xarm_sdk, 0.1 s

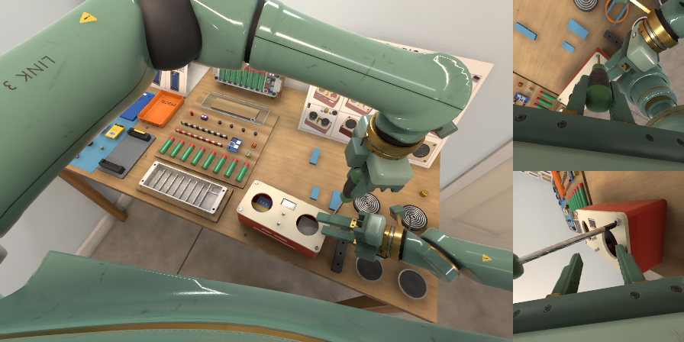R 320 -109 104, 27 87 -42, -13 -40 -91, 49. L 353 -131 246, 1 1 -100, -99 -17 -1, 29. Base. Camera 108 11 638, 52 9 -85, 17 -99 0
right.set_servo_cartesian([319.8, -108.7, 103.7, -114.9, 0.4, -17.3])
right.set_gripper_position(379)
left.set_servo_cartesian([353.2, -131.5, 245.5, -179.6, 0.5, -80.4])
left.set_gripper_position(220)
base.move(0.0, 0.0, 0.0)

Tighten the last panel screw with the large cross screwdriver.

right.set_servo_cartesian([320.1, -109.2, 100.4, -115.3, 0.7, -17.4])
right.set_gripper_position(390)
left.set_servo_cartesian([353.4, -130.8, 245.1, -179.6, 0.5, -54.4])
left.set_gripper_position(150)
